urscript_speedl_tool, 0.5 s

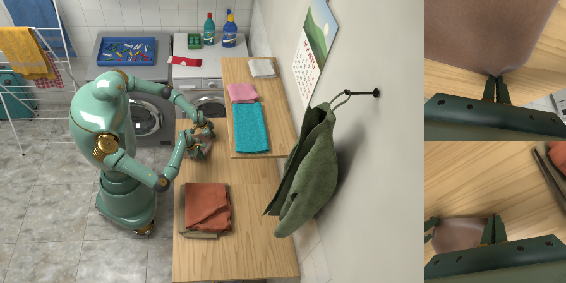R -6 1539 1054, 47 88 -1, -13 6 -99, 4. L 58 1581 1248, 47 88 5, -12 1 99, 6. Base. Camera 2450, 3 80 60, 100 -3 0

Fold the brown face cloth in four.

speedl(in_tool([0.001, -0.010, 0.002, 0.00, 0.00, 0.00]), a=5) # right
rq_move(255) # right
speedl(in_tool([0.000, 0.000, 0.000, 0.00, 0.00, 0.00]), a=5) # left
rq_move(240) # left
set_base([0.000, 0.000, 0.000])
